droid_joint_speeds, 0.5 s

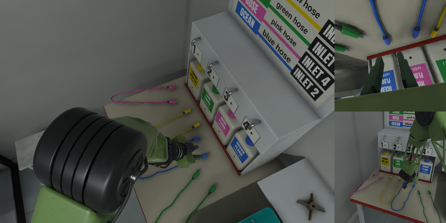R joints 1 50 114 64 -34 -22, 905 -140 75, 46 -52 -72, 74 67 0, 32. Torso joints 705. Base. Camera 558 -154 1015, 44 19 -88, 39 -92 -1

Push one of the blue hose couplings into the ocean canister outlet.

[0.04, 0.09, -0.06, -0.02, 0.05, 0.02, 0.70, 0.000, 0.000, 0.000, 0.000]
